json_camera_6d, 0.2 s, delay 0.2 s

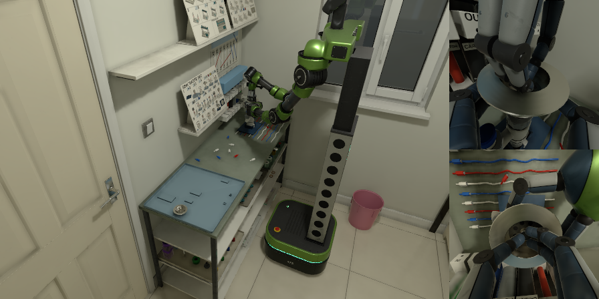R 207 -382 2277, -3 86 52, -39 47 -79, 1, tips 0 -7 144, 12 11 146, -12 10 147. L 208 -356 2290, -22 -31 93, 97 -14 18, 67, tips 0 41 144, 12 -45 147, -12 -41 147. Base. Camera 1980, 0 -83 -56
{"right": {"position": [0.207, -0.382, 2.277], "rotation": [0.920, 0.223, -0.321, -0.390, 0.467, -0.794], "gripper": 0.001, "thumb": [0.000, -0.007, 0.144], "index": [0.012, 0.011, 0.146], "middle": [-0.012, 0.010, 0.147]}, "left": {"position": [0.208, -0.356, 2.290], "rotation": [-0.071, -0.942, -0.327, 0.974, -0.137, 0.183], "gripper": 0.067, "thumb": [0.000, 0.041, 0.144], "index": [0.012, -0.045, 0.147], "middle": [-0.012, -0.041, 0.147]}, "base": [0.000, 0.000, 0.000]}

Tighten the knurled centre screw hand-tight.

{"right": {"position": [0.206, -0.383, 2.277], "rotation": [0.918, 0.226, -0.327, -0.397, 0.466, -0.791], "gripper": 0.006, "thumb": [0.000, -0.013, 0.145], "index": [0.012, 0.011, 0.146], "middle": [-0.012, 0.010, 0.146]}, "left": {"position": [0.208, -0.356, 2.291], "rotation": [-0.067, -0.943, -0.326, 0.972, -0.136, 0.192], "gripper": 0.052, "thumb": [0.000, 0.025, 0.142], "index": [0.012, -0.029, 0.146], "middle": [-0.012, -0.030, 0.146]}, "base": [0.000, 0.000, 0.000]}
